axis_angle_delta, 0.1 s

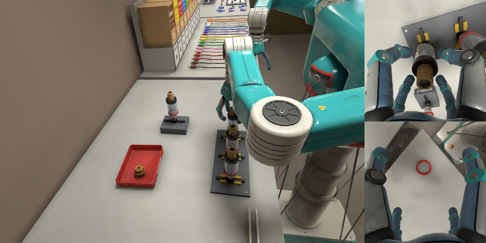R 307 -270 96, 0 0 -100, 4 100 0, 126, tips 0 -73 123, 72 0 123, 0 72 123, -72 0 123. L 396 107 117, 0 0 -100, -47 88 0, 56, tips 0 34 123, 35 0 123, 0 -35 123, -34 0 123. Base. Camera 425 689 564, 19 -76 -63, -98 -16 -10

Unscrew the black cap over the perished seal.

left position: 0.0 0.0 0.0; rotation: 0.00 0.01 -1.00 4.1; gripper: 5.6; thumb: 0.0 0.0 0.0; index: 0.0 0.0 0.0; middle: 0.0 -0.1 0.0; ring: 0.0 0.0 0.0
base: 0.0 0.0 0.0
